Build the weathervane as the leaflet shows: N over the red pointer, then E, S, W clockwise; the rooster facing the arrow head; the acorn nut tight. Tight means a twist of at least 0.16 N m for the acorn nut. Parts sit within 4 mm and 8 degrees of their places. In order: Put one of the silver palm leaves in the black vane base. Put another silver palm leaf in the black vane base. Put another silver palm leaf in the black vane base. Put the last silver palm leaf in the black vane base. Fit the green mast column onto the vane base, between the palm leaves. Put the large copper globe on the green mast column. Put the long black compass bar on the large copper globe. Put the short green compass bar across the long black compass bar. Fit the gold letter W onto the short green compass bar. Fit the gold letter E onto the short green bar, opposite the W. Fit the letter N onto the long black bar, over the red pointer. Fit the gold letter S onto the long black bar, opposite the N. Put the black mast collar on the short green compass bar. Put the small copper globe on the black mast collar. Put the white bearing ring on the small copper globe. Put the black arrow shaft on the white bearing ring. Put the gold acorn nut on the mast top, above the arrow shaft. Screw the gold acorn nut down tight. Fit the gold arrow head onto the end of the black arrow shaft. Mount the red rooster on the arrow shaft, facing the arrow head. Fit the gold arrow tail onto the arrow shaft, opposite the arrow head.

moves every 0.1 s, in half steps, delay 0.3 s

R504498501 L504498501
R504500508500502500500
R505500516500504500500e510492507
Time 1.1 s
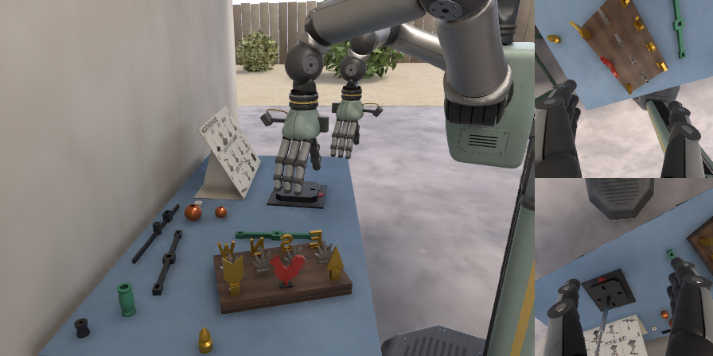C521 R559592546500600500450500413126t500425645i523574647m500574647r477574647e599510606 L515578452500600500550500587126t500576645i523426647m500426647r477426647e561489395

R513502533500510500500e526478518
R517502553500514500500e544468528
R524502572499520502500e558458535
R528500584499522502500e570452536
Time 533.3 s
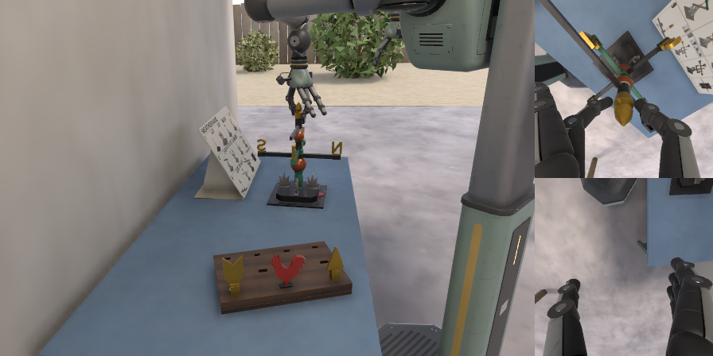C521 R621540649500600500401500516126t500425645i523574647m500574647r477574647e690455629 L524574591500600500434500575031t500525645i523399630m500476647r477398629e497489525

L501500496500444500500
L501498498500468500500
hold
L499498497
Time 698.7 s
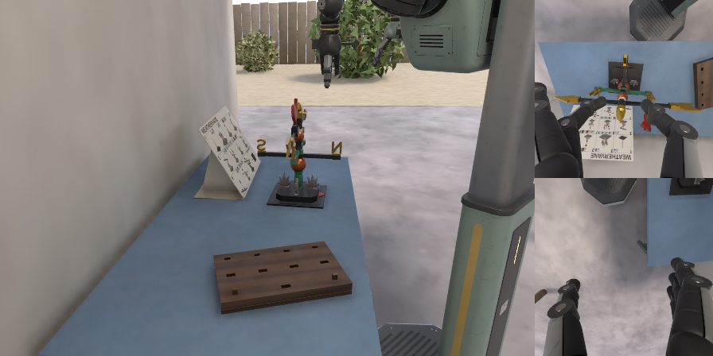C521 R621540649500600500401500516126t500425645i523574647m500574647r477574647e690456629 L547546584501600504478505403051t500535645i523398629m500466647r477398629e504451524

hold
L495498490499502502500t500501500m500499500
L488498486t500502500
L478498476498502499500t500503500m500497500
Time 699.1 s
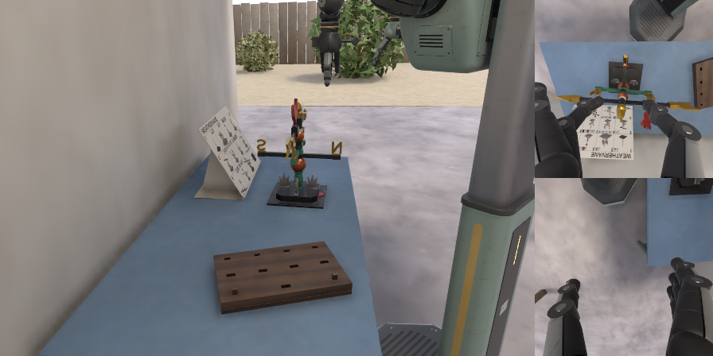C521 R621540649500600500401500516126t500425645i523574647m500574647r477574647e690456629 L548545584501600504478504403059t500539645i523398629m500462647r477398629e504451524

L466498467498504499500t500502500m500499500
L457496457500506500500t500505500m500496500
L449496449500506500500t500502500m500498500e474486444
L446494445500506500500t500504500m500495500e477482440
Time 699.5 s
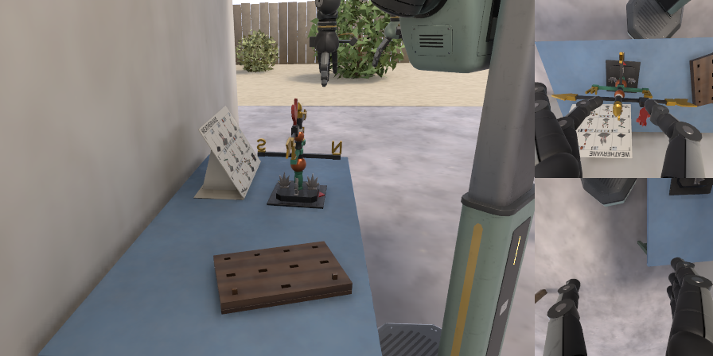C521 R621540649500600500401500516126t500425645i523574647m500574647r477574647e690456629 L543545580500600503476503403062t500541645i523398629m500461647r477398629e501450520

L443494447498506499500t500501500m500498500e475494438
L441494446497508501500t500505500m500496500e475502438
L440494444497508501500t500502500m500499500e476504434
L442494442497506501500t500505500m500496500e477504432
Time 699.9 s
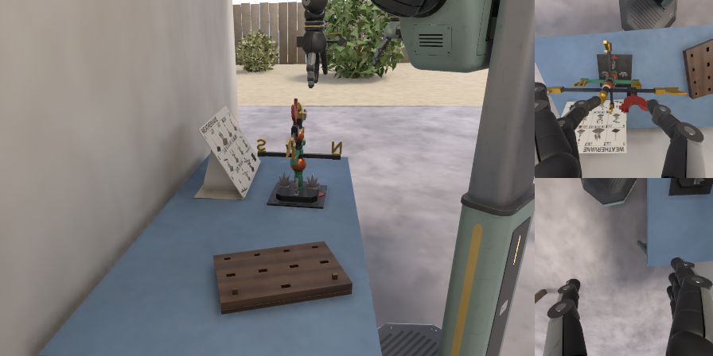C521 R621540649500600500401500516126t500425645i523574647m500574647r477574647e690456629 L531544569501600503471503404069t500544645i523398629m500457647r477398629e495448506

L445496441497506501500t500502500m500498500e481506433
L444498439500508500500t500505500m500495500e483508432
L443498440500508500500t500502500m500498500
L445500441497508501500t500505500m500496500
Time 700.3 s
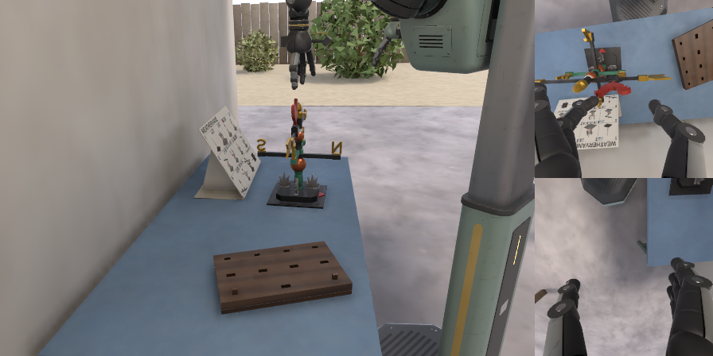C521 R621540649500600500401500516126t500425645i523574647m500574647r477574647e690456629 L518543557500600501466502406075t500547645i523398629m500454647r477398629e490449491

L447502442497508501500t500501500m500499500
L447504442499508502500t500504500m500496500
L448508440499508502500t500501500m500499500
L452512439499510502500t500504500m500496500e501520442
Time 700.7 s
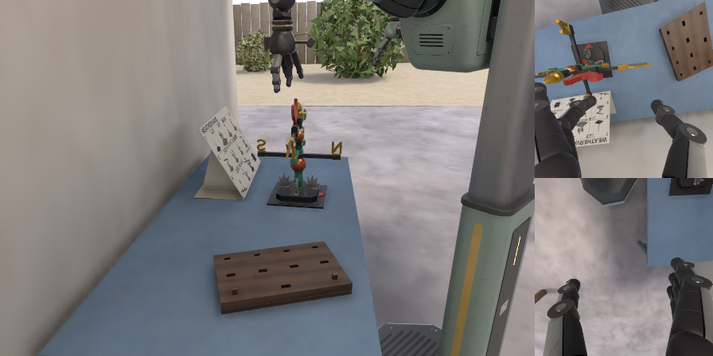C521 R621540649500600500401500516126t500425645i523574647m500574647r477574647e690455629 L506543544500600501460501408082t500551645i523398629m500451647r477398629e487452475

L452516439499510502500t500501500m500499500
L454516438498510499500t500505500m500496500
L456518438498512499500t500501500m500499500
L456520438499512502500t500504500m500496500
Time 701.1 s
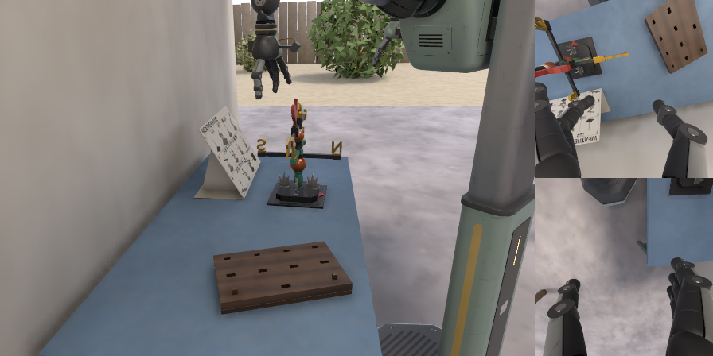C521 R621540649500600500401500516126t500425645i523574647m500574647r477574647e690456629 L495546531500600501453501412087t500553645i523398629m500448647r477398629e487458459

L456522438499512502500t500501500m500499500
L458520439500512500500t500505500m500496500e514528450
L461518442499510502500t500502500m500499500e516518455
L467514450499508502500t500505500m500496500e513514466
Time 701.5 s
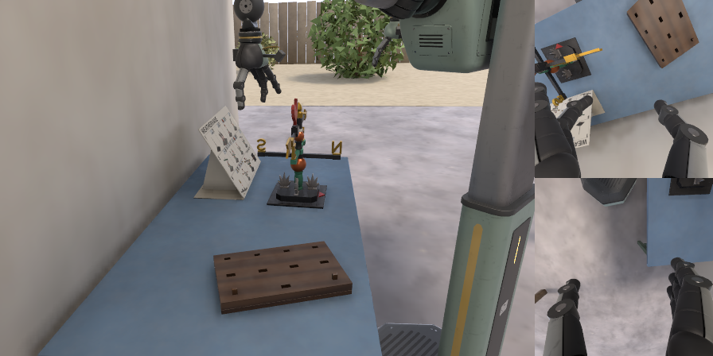C521 R621539649500600500401500516126t500425645i523574647m500574647r477574647e690456629 L485551518500600500445501416092t500555645i523398629m500446647r477398629e489467446

L475514461499508502500t500501500m500499500e510510476
L482510476t500504500m500496500e506504487
L490506484500502500500t500507500m500493500e503504497
L496502492t500509500m500490500
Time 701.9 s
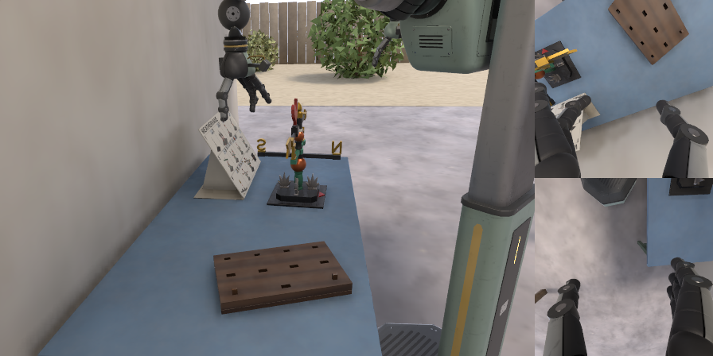C521 R621539649500600500401500516126t500425645i523574647m500574647r477574647e690455629 L477555507500600501439501420098t500559645i523398629m500443647r477398629e492471437

Lt500511499m500489499
Lt500509500m500490499
L503498497m500493500
hold
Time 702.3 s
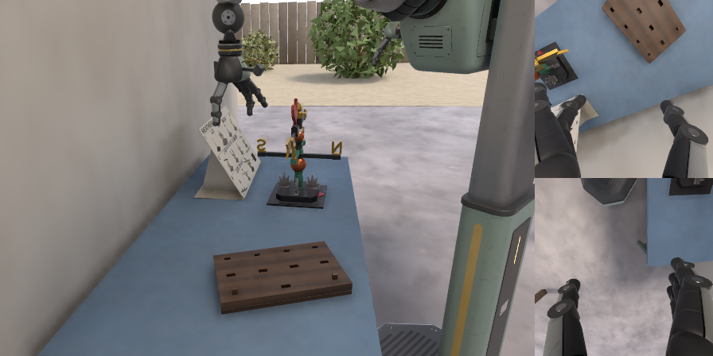C521 R621539649500600500401500516126t500425645i523574647m500574647r477574647e690456629 L475556505500600501439501421117t500567645i523398629m500433647r477398629e493472435

Lt500503500
hold
hold
hold
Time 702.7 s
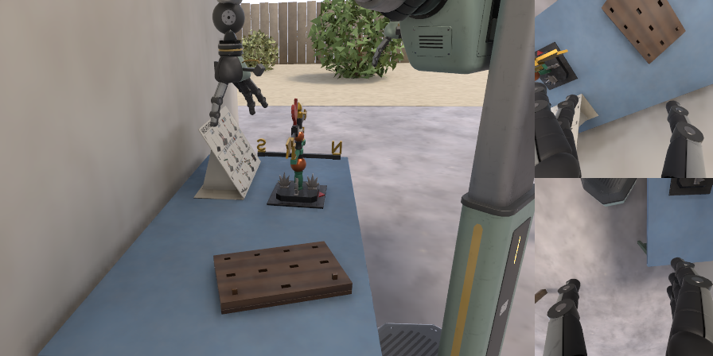C521 R621539649500600500401500516126t500425645i523574647m500574647r477574647e690456629 L475556505500600501439501421126t500574645i523398629m500426647r477398629e493472435

hold
hold
hold
hold
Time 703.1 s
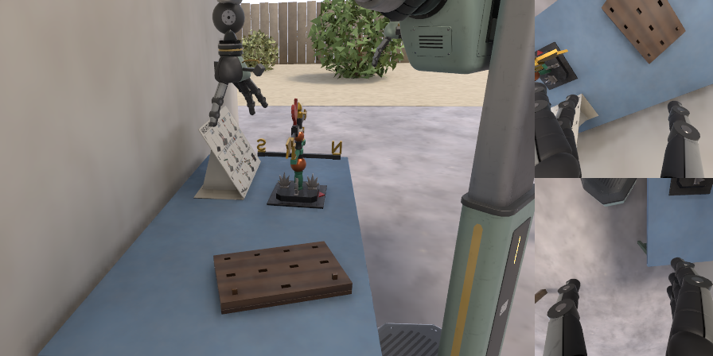C521 R621539649500600500401500516126t500425645i523574647m500574647r477574647e690456629 L475556505500600501439501421126t500576645i523398629m500426647r477398629e493472435

hold
hold
hold
hold
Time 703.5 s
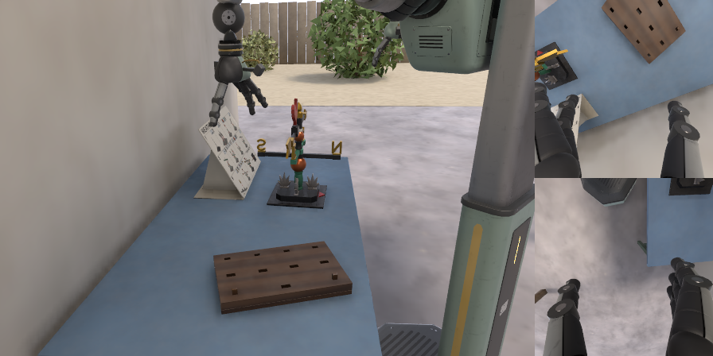C521 R621539649500600500401500516126t500425645i523574647m500574647r477574647e690456629 L475556505500600501439501421126t500576645i523398629m500426647r477398629e493472435

done
